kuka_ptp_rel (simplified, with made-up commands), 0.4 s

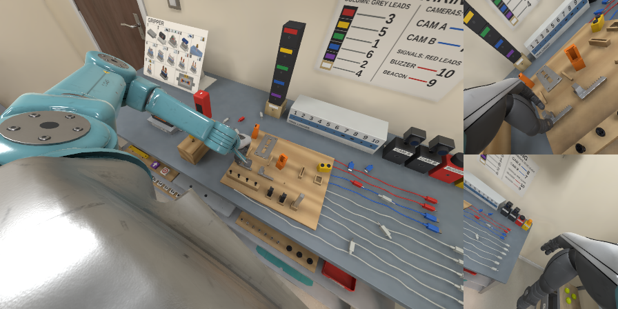R joints 109 93 -67 115 -88 91 -158, 369 -449 405, 0 0 -100, 100 0 0, 96, tips 15 -12 123, 21 106 124, 4 106 125. L joints 70 68 -104 126 19 -66 96, 403 307 41, 0 0 -100, -97 -26 0, 14, tips 15 -27 124, 15 -67 126, 7 -43 74. Torso joints 382. Base. Head 45 52. Camera 97 53 571, 43 43 -79, 71 -71 0

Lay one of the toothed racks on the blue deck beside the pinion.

L: PTP_REL {A1 -0.37, A2 -0.22, A3 -0.08, A4 -0.32, A5 -0.43, A6 0.17, A7 0.28}
L: GRIP(11.2)
L: SET_thumb({thumb_x -0.2, thumb_y -2.0, thumb_z 0.0})
L: SET_index({index_x 0.1, index_y 3.7, index_z 0.0})
